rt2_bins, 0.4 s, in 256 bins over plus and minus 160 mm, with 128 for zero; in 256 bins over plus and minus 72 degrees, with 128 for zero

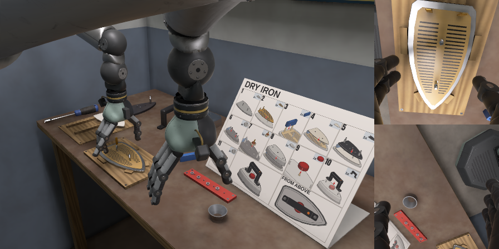R 390 -304 188, 0 0 -100, -91 42 0, 126, tips 0 -75 145, 23 74 147, 0 74 147, -23 74 147. L 474 125 71, 1 1 -100, 100 4 1, 100, tips 0 60 145, 23 -58 146, 0 -58 146, -23 -103 129. Base. Camera 61 -679 550, 59 69 -43, 76 -65 -1

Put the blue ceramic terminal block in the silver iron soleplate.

0 128 128 128 128 128 128 0 128 128 128 128 128 128 128 128 128 128 128 128 128 128 146 127 129 128 51 128 128 128 128 128 128 128 128 128 128 128 128 128 128 128
